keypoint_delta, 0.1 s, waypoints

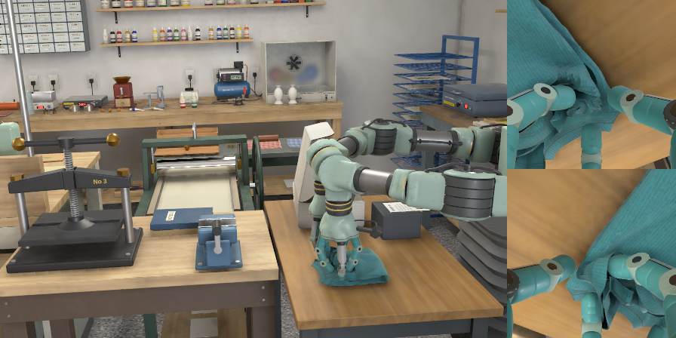R 176 583 1306, 4 100 -6, 18 -7 -98, 31, tips 0 -24 147, 20 12 147, -20 12 147. L 186 584 1187, 4 100 6, -3 7 -100, 31, tips 0 23 147, 20 -12 147, -20 -12 147. Base. Camera 622, -1 27 96, 100 3 0

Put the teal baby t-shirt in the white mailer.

R498496499500501509503500493t500496500i504502500m496502500 L499496499500501493498500510t500504500i504498500m496498500 B500501500
